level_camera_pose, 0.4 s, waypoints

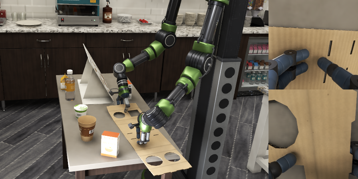R -10 805 1612, 5 99 -11, -38 12 92, 46, tips 0 -31 129, 12 32 131, -12 32 131. L 77 788 1290, -13 94 31, -37 -34 87, 13, tips 0 15 145, 12 -15 147, -12 -15 147. Base. Camera 811, 2 38 92, 100 -6 0
R497701653505599489462512592046t500500500i500500500m500500500 L519697572487594531463466587013t500500500i500500500m500500500 B500500500

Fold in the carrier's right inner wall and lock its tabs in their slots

R498700650491597524463474589047t500498501i500499500m500499500 L520700573487594531463466586038i500475505m500474506
